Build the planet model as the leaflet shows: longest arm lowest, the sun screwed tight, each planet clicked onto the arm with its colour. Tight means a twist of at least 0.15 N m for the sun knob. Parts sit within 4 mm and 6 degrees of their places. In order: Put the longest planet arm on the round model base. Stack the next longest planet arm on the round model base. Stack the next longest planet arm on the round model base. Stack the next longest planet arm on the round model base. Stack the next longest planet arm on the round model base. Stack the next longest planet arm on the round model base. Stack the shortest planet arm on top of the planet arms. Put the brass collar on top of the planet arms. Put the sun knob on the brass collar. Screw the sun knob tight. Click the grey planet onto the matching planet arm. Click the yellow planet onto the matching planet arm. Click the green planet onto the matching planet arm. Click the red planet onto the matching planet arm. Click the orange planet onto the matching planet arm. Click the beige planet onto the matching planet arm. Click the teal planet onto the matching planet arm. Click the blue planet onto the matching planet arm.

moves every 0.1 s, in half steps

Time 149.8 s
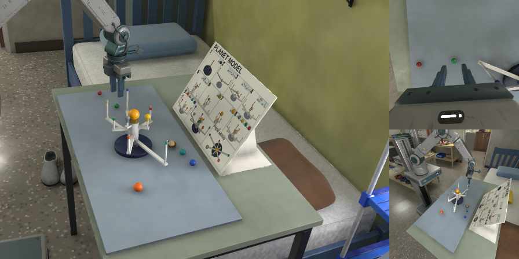C534 R453701600500600500566500425036e412579554

R500530500
R501512498
R500506500
R500502500
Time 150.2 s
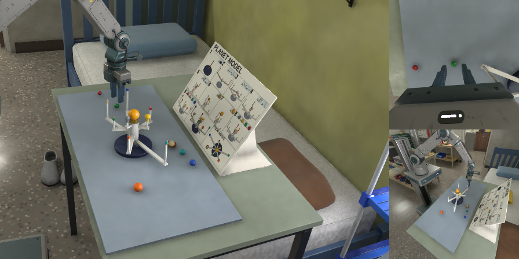C534 R453706600500600500566500425036e413582556

hold
hold
R500506500
R498514499
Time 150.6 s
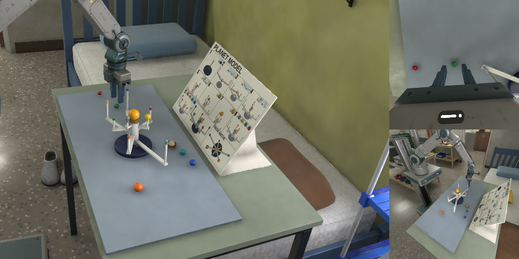C534 R453707600500600500566500425036e413582556

R498526499
R499534498
R498530499
R498520499
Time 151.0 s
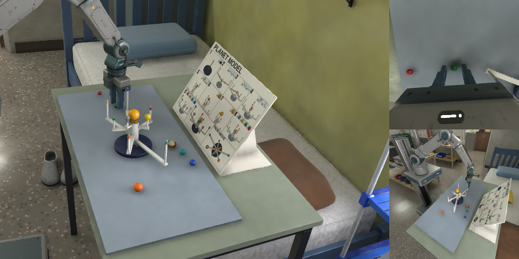C534 R453712600500600500566500425036e415586557

R498508499
hold
hold
R500500500500500500464
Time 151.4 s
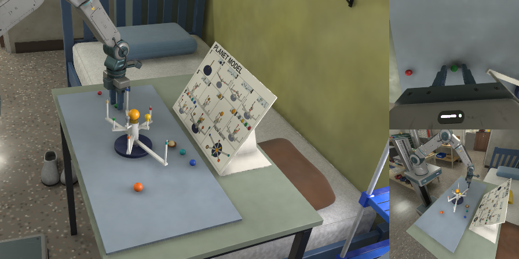C534 R452713599500600500566500425036e415586558

hold
hold
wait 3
R500490500
R500474500
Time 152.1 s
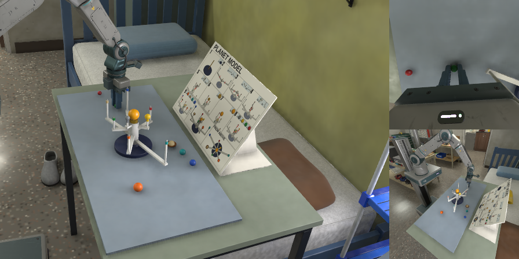C534 R452713599500600500566500425017e415586558

R501448496
R501428490
R505416470
R508414446
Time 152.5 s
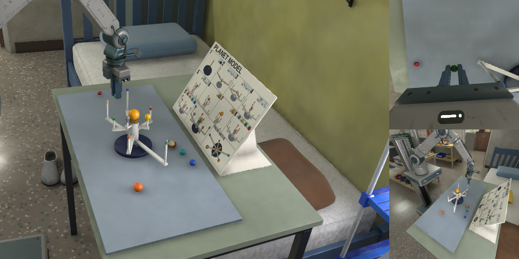C534 R453700597500600500566500425017e411577552

R513426416
R516444392
R518458378
R518462374
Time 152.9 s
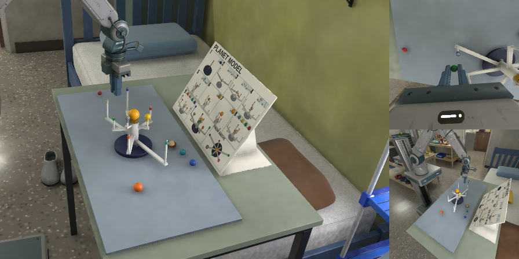C534 R456687577500600501566500425017e409564538

R518464372
R518464374
R517466382
R516470394
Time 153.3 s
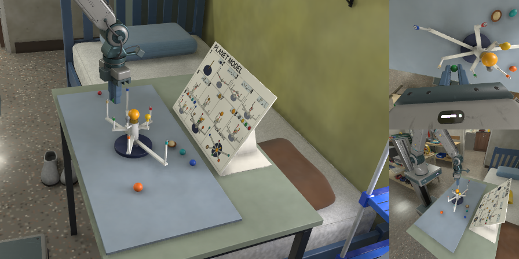C534 R459680551500600501566500425017e407556522

R513480416
R508492438
R505506464
R503516484
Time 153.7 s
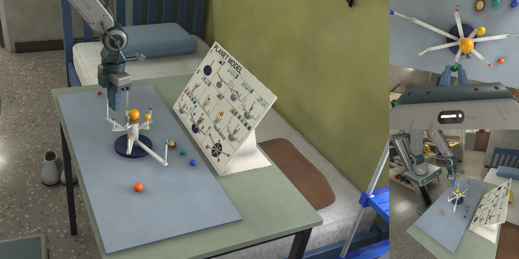C534 R461678537500600500566500425017e406554515

R501514496
R501508498
hold
R500500500
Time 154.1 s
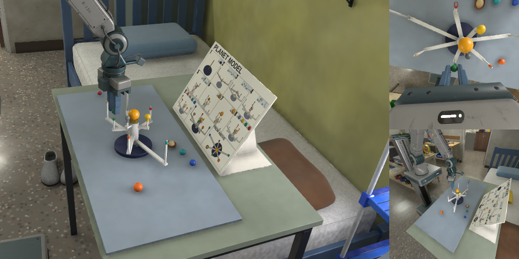C534 R461680537500600500566500425017e407555515

hold
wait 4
R499506496
R498512493
R498514493
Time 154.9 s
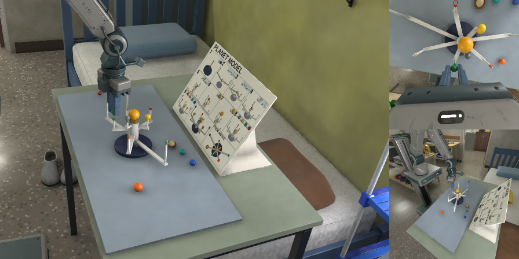C534 R461681536500600500566500425017e408555515

R499514496
R501512498
R500510500
R500506500
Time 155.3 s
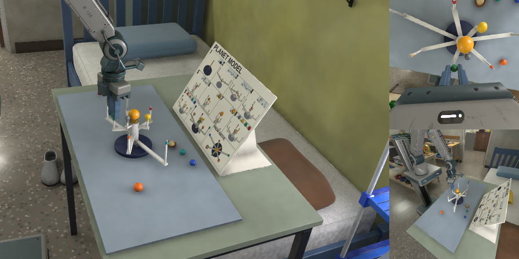C534 R461683536500600500566500425017e409556516

hold
hold
R500502500500500500514
R500502500500500500512
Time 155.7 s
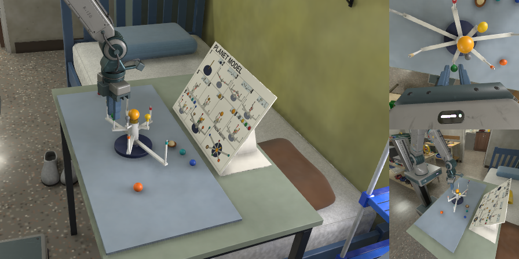C534 R461683536500600500566500425030e409556516

hold
hold
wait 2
R500488500
R499478502500500500505
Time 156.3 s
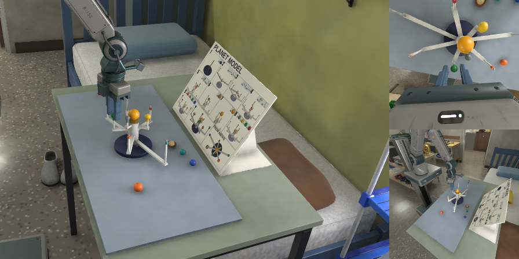C534 R461683536500600500566500425029e409556516

R496468513
R489468528
R484482554
R475502574
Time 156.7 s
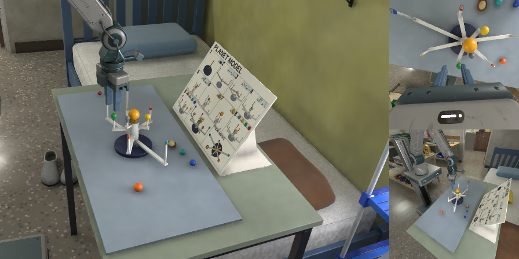C534 R459677541500600500566500425034e405554517

R468516599
R463520614
R459520621
R459520621
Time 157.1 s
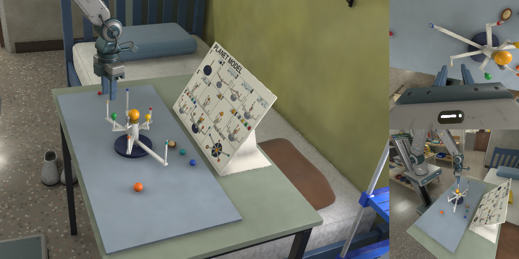C534 R452681563500600500566500425034e404557529

R459522621
R458522623
R458522623
R458520623
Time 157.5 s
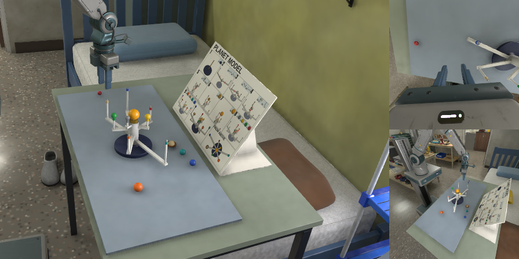C534 R444685589500600500566500425034e403563543

R459522621
R461524620
R466536605
R472550586
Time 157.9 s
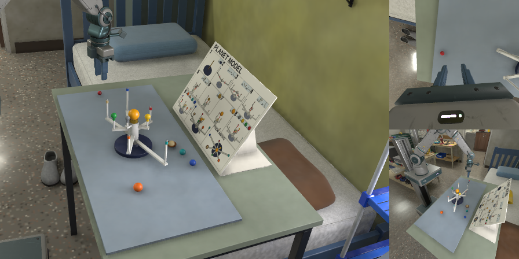C534 R436691613500600500566500425034e400573558

R481566557
R490570533
R497556511
R499534504
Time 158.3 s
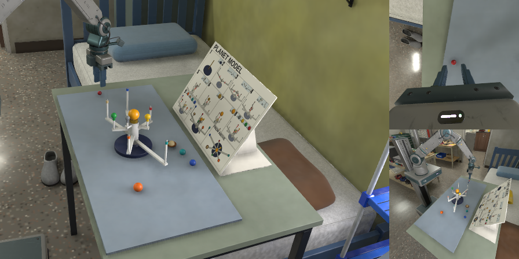C534 R433704621499600500566500425034e401583567

R500514500
R501506498
hold
hold
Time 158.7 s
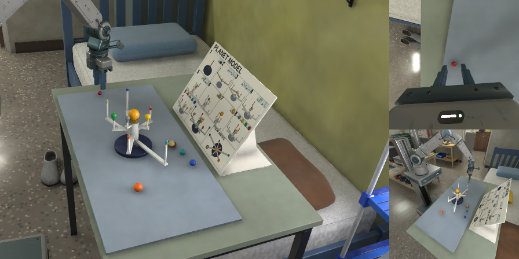C534 R433706621500600500566500425034e402585567

hold
R500506500
R498514499
R499526498
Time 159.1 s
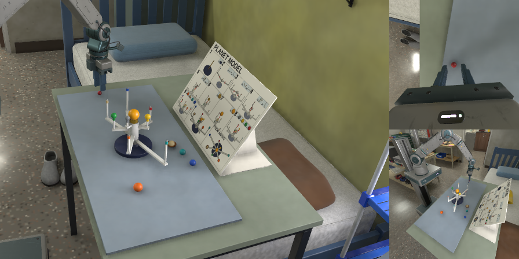C534 R433708621500600500566500425034e402585568

R499532498
R499530498
R498520499
R498510499
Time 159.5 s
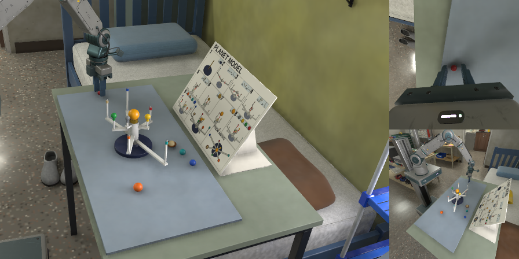C534 R432713621500600500566500425034e403589569

hold
hold
R500500500500500500466
hold
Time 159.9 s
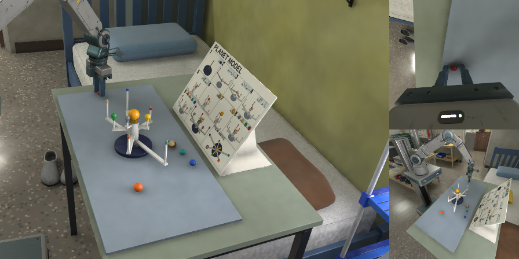C534 R432713621500600500566500425015e403589570

hold
hold
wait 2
R501488498
R501474498
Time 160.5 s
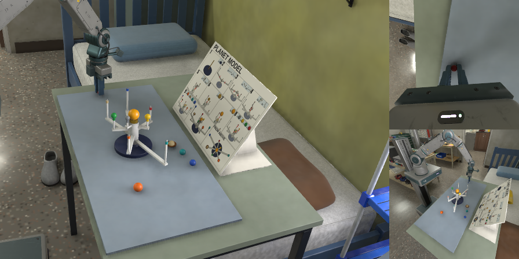C534 R432712621500600500566500425014e403589569

R503448497
R506428494
R519414479
R533414460
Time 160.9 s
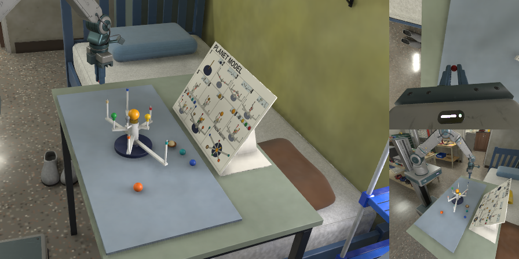C534 R435697618500600501567500425014e401580564

R555426435
R571442417
R581456405
R582462404
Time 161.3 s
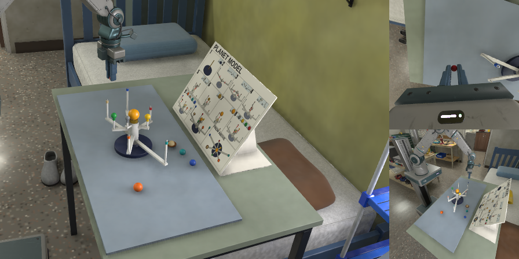C534 R449686601500600501566501425014e405570551

R582464402
R582464402
R584464402
R584464402
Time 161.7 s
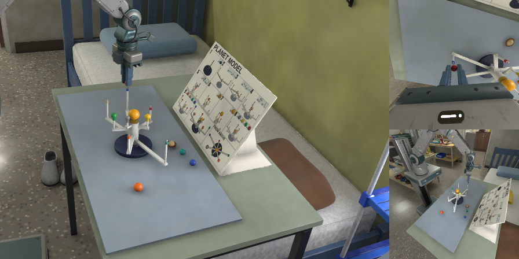C534 R466678581500600500566500425014e411566538

R584462402
R582464404
R572470413
R564480427
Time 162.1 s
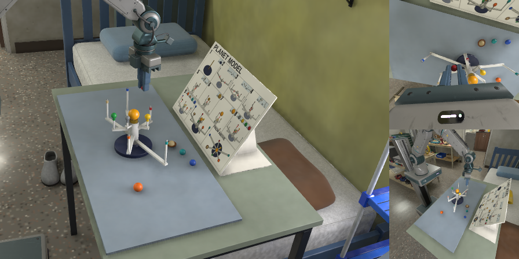C534 R482671562500600500566500425014e416565527

R545504447
R530526463
R516534482
R506528494
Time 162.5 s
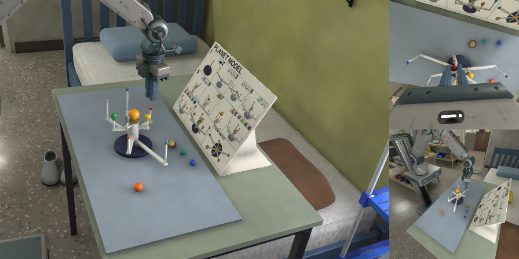C534 R488676555500600500566500425014e421569524

R500516500
hold
R500502500
hold
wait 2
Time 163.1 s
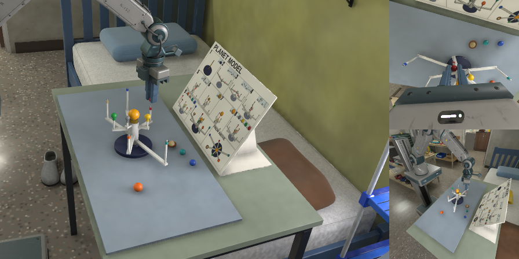C534 R488678555500600500566500425014e422570524

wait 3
R498510499
R496520499
R498524499
R500520500
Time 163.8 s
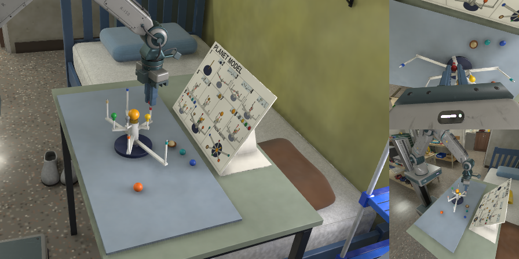C534 R487681555500600500566500425014e423571525

R500516500
R500512500
hold
hold
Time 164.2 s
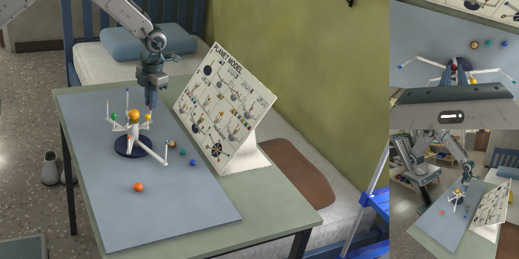C534 R487683555500600500566500425014e423572525

hold
R500502500500500500514
R500502500500500500512
hold
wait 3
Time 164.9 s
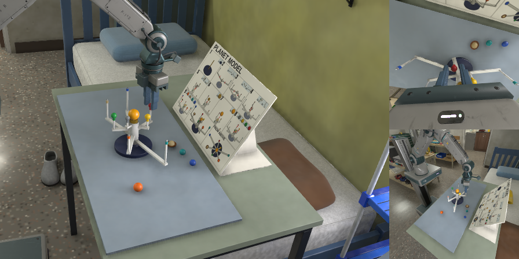C534 R487683555500600500566500425026e424572525

R500490500
R501476498
R499452496
R500436492500500500519
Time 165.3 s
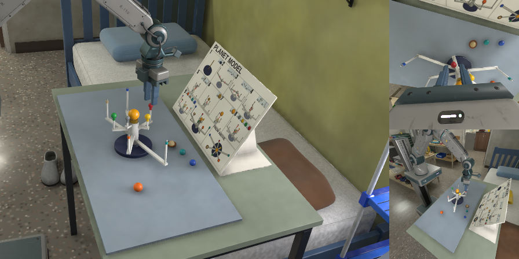C534 R487677555500600500566500425026e422570524

R499440477
R500460460
R498492437
R498520418
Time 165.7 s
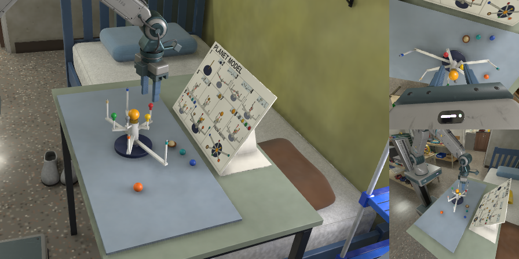C534 R487671545500600500566500425045e418565519

R497544401
R498556391
R499562387
R497562386
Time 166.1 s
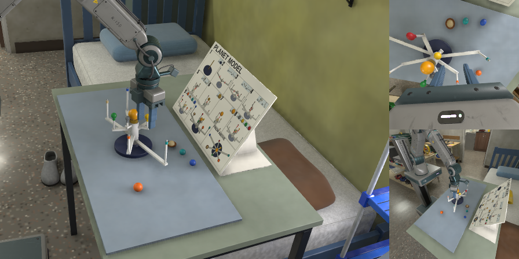C534 R487682523500600500566500425045e421566510

R497562386
R497562386
R498562389
R498558395
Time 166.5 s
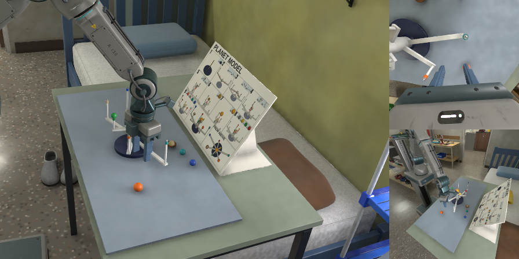C534 R486695500500600500566500425045e427570498

R499552414
R499546435
R498536464
R498526485
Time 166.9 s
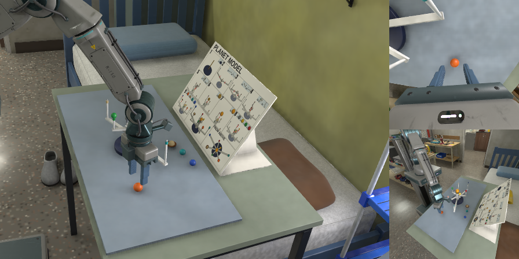C534 R486704488500600500566500425045e431576490

R501514498
hold
hold
R500500500
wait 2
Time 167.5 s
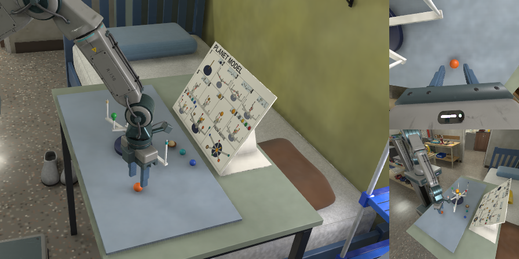C534 R486705488500600500566500425045e432578490

R500506500
R500514500
R500526500
R500534500
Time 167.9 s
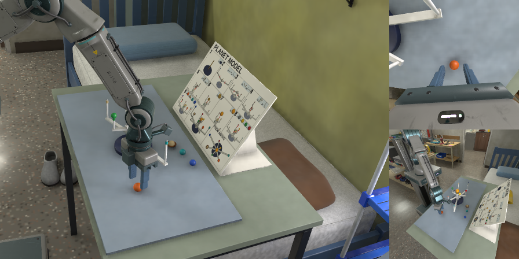C534 R486708488500600500566500425045e433579490

R498530499
R498520499
R500510500
hold
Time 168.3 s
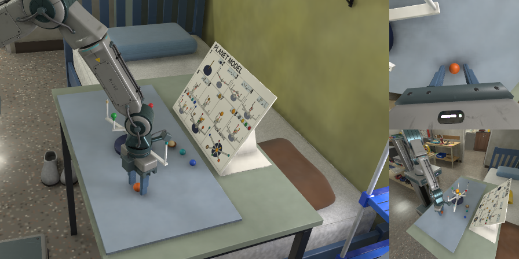C534 R486713488500600500566500425045e435582490

hold
R500500500500500500460
R500500500500500500460
R500500500500500500472
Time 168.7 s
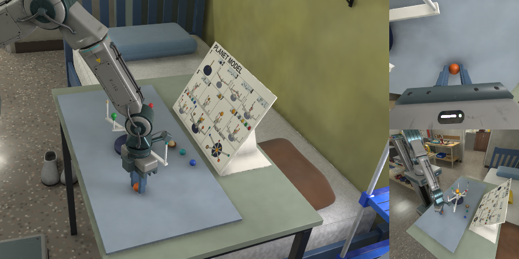C534 R486713488500600500566500425025e435583490

hold
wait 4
R500490500
R498476501
R495454511
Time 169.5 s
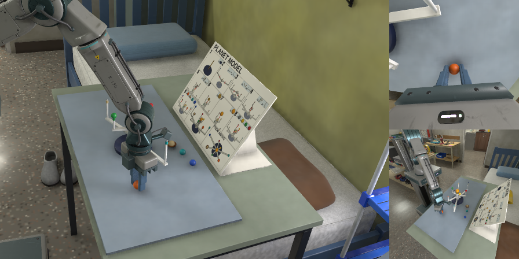C534 R486710488500600500566500425025e434581490

R489436524
R482418545
R475410561
R472404571
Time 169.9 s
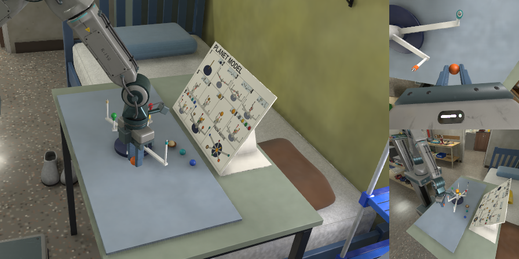C534 R482693498501600500566500425025e426569495

R472404573
R474412565
R477426554
R484450539
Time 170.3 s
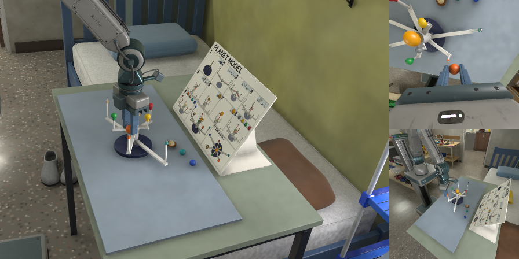C534 R477676511500600500566500425025e414558502

R489472528
R493494517
R498508508
R499512502
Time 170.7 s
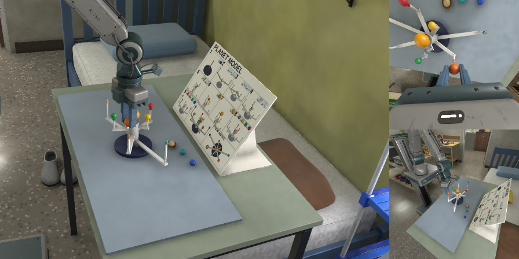C534 R476675514500600500566500425025e411557504

hold
hold
hold
R500500500
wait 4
R500508500
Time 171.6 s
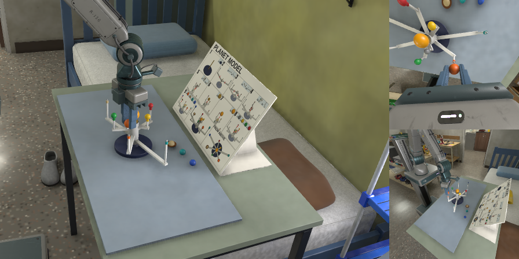C534 R476676514500600500566500425025e412557504

R500518500
R500528500
R499532502
R499528502
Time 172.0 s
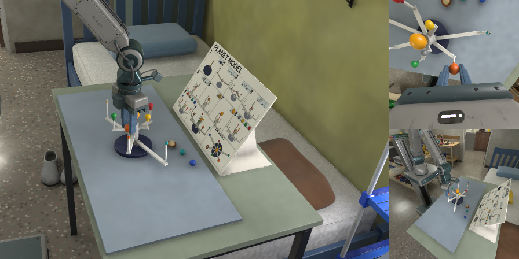C534 R476680514500600500566500425025e415559504

R500518500
R501512498
R501508498
R500506500
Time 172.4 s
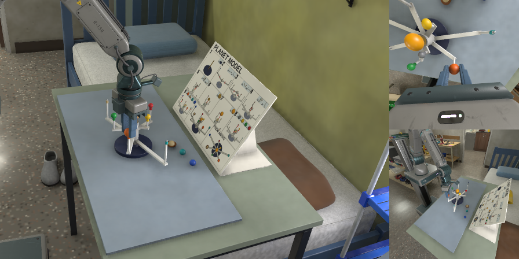C534 R476684514500600500566500425025e416561504

hold
hold
R500502500500500500514
R500502500500500500512
